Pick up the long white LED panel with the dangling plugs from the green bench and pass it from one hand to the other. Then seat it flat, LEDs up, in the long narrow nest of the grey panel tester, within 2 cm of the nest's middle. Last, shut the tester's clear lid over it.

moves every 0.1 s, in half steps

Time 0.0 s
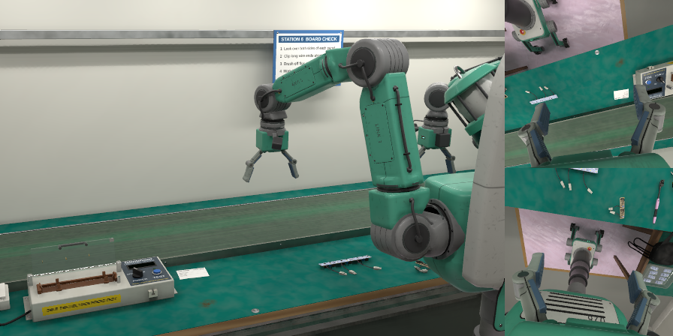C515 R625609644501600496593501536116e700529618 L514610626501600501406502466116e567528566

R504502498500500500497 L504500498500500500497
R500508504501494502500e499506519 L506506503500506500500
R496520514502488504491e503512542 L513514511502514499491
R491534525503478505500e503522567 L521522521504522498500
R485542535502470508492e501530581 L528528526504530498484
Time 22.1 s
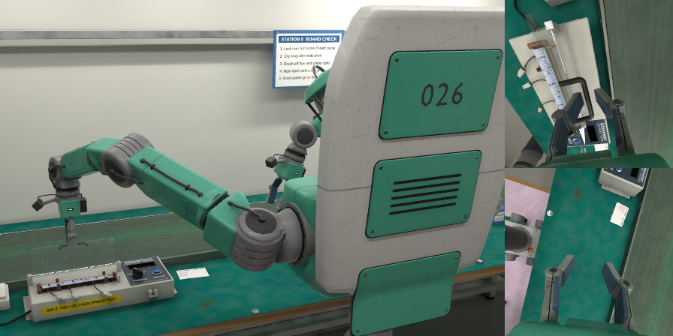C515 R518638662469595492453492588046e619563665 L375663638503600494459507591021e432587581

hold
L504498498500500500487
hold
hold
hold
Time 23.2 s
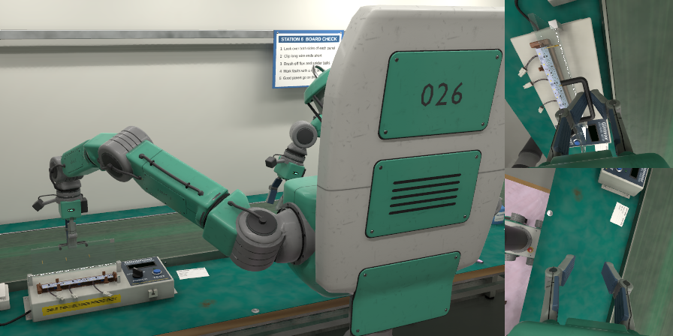C515 R518638662469595492453492588046e619563665 L376662636501600497458504591007e432582577

L521484455517500508500
L524488447519500509500
L527496444522500510500
L529508443524500509500
L528518445522500510500
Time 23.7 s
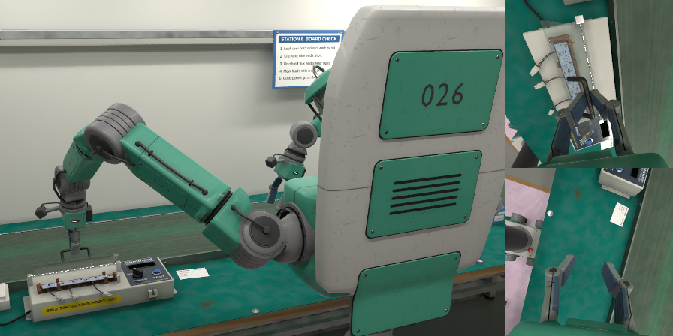C515 R518638662469595492453492588046e619563665 L382661622493598516459482590007e431566554

L522526452519500509500
L519528460519500507500
L515526471516500506500
L514524478513500505500
L511518486509500505500
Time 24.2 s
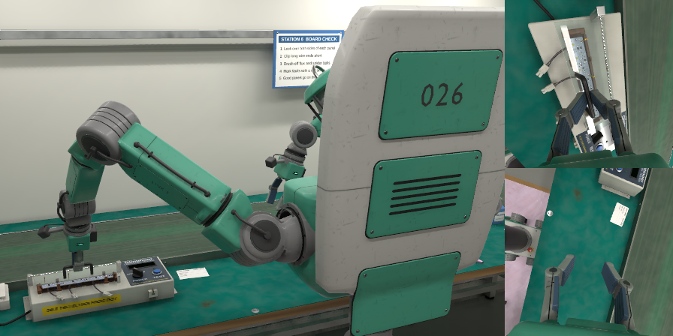C515 R518638662469595492453492588046e619563665 L386668613486594532461465585008e431563541

L508512490505500502500
hold
L505502496500500500500
hold
hold
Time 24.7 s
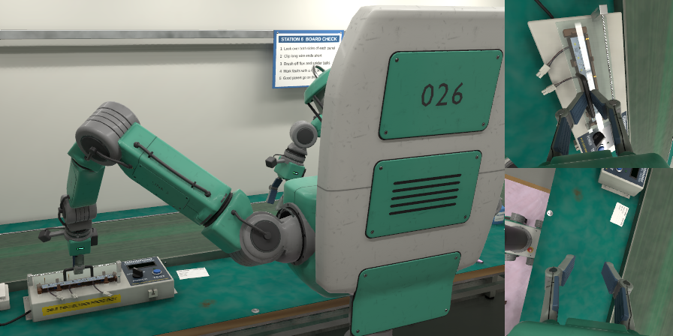C515 R518638662469595492453492588046e619563665 L387670612484592535462461584008e431563540

L505502496499500498516
hold
hold
hold
hold
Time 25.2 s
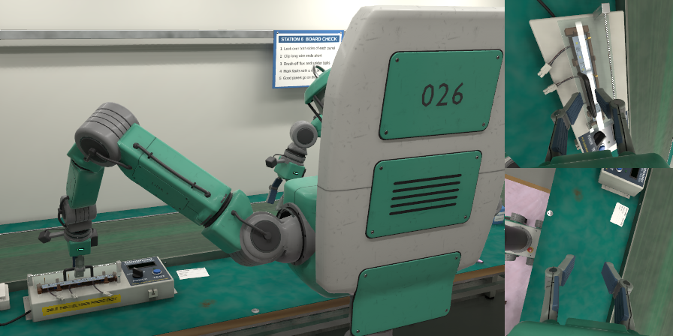C515 R518638662469595492453492588046e619563665 L387670612485592535462462584024e431563540

hold
L502496499
L506480493
L510458482498500501505
L515436469
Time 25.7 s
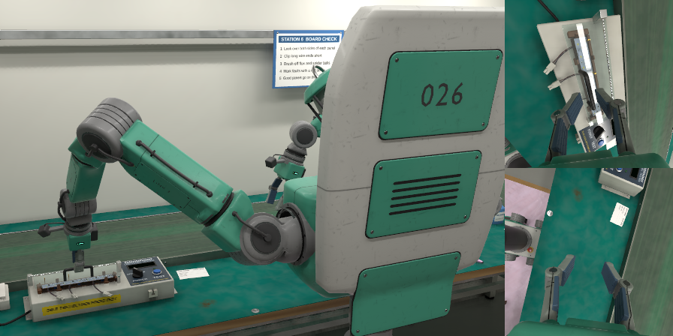C515 R518638662469595492453492588046e619563665 L388664609485593534462462584024e433560537

L519424460500500500513
L521428460
L520438462e540460468
L519448465500500500503e554446508
L516456473e561444532
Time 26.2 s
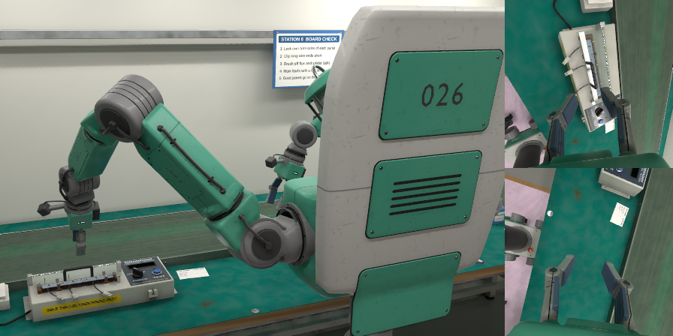C515 R518638662469595492453492588046e619563665 L393647599484592535462462584040e445548528

L512470483e544462533
L507488492
hold
hold
hold
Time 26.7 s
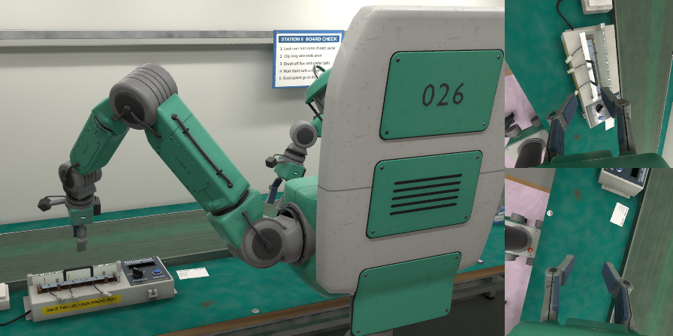C515 R518638662469595492453492588046e619563665 L394644598485592535462462584040e451542531

L502500499
hold
L501500502
hold
hold
hold
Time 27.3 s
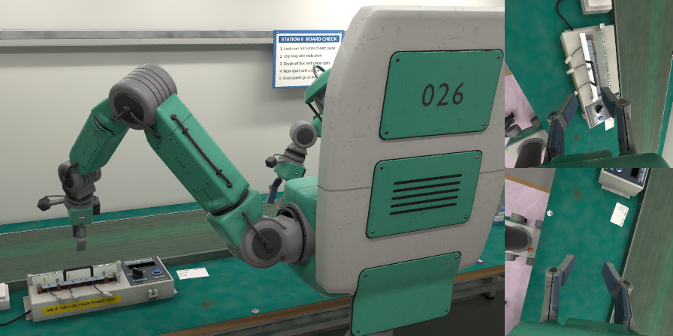C515 R518638662469595492453492588046e619563665 L393644598485592535462462584040e450543531

hold
hold
hold
hold
hold
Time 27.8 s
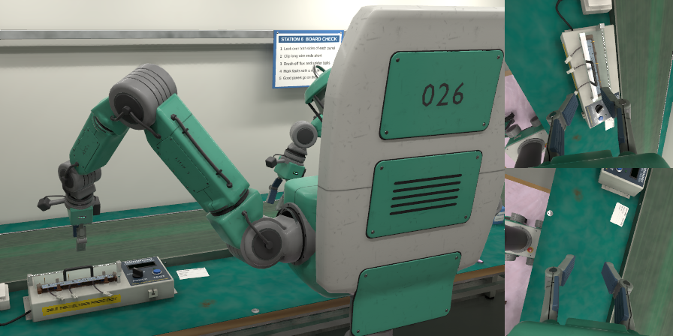C515 R518638662469595492453492588046e619563665 L393644598485592535462462584040e450543531

done
